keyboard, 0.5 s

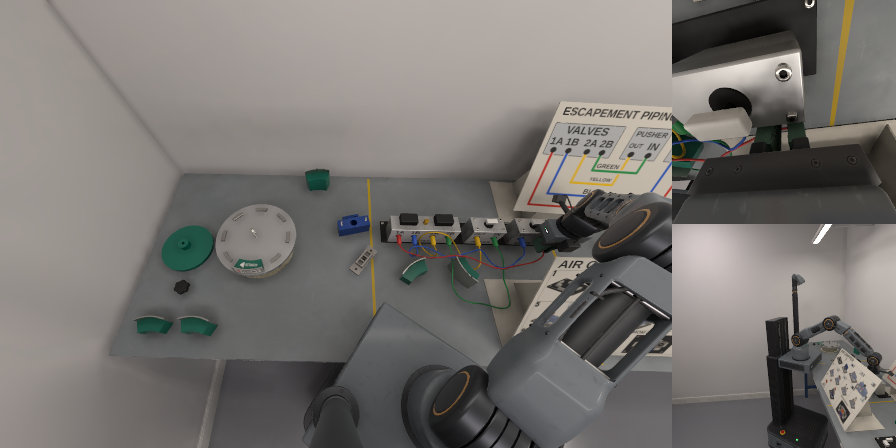R 596 678 320, -1 100 0, 100 1 -2, 12. Base. Head 35 60. Camera 734, 0 87 50, 100 0 0

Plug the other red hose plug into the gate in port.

> a1 r1 w1 z12 B 0 0 -0.1
